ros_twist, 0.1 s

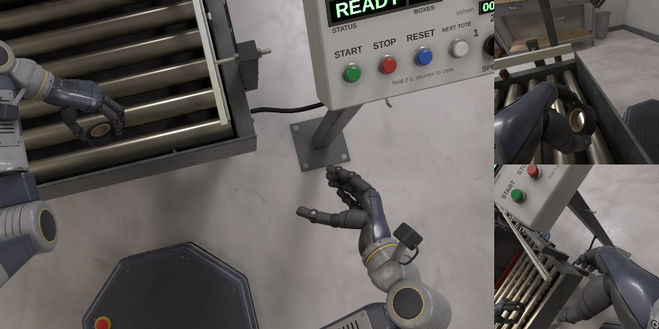R 489 -112 336, -10 91 -40, 88 -11 -47, 86, tips 15 -4 124, 21 97 126, 4 97 125, -12 98 122, -28 98 106. L 387 323 173, -33 -39 -86, -71 70 -5, 54, tips 16 -12 124, 24 -81 125, 7 -81 126, -10 -41 57, -22 -41 51. Camera 369 -58 1107, 12 9 -99, 52 -85 -1

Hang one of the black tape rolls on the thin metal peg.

right_twist: {linear: {x: 0.000, y: 0.000, z: 0.000}, angular: {x: 0.00, y: 0.00, z: 0.00}}
right_gripper: {position: 0.086}
right_thumb: {thumb_x: 0.000, thumb_y: 0.000, thumb_z: 0.000}
right_index: {index_x: 0.000, index_y: 0.000, index_z: 0.000}
right_middle: {middle_x: 0.000, middle_y: 0.000, middle_z: 0.000}
right_ring: {ring_x: 0.000, ring_y: 0.000, ring_z: 0.000}
right_little: {little_x: 0.000, little_y: 0.000, little_z: 0.000}
left_twist: {linear: {x: 0.007, y: -0.014, z: 0.143}, angular: {x: -0.18, y: -0.16, z: -0.01}}
left_gripper: {position: 0.040}
left_thumb: {thumb_x: 0.000, thumb_y: 0.000, thumb_z: 0.000}
left_index: {index_x: 0.000, index_y: 0.000, index_z: 0.000}
left_middle: {middle_x: 0.000, middle_y: 0.000, middle_z: 0.000}
left_ring: {ring_x: 0.000, ring_y: 0.000, ring_z: 0.000}
left_little: {little_x: 0.000, little_y: 0.000, little_z: 0.000}
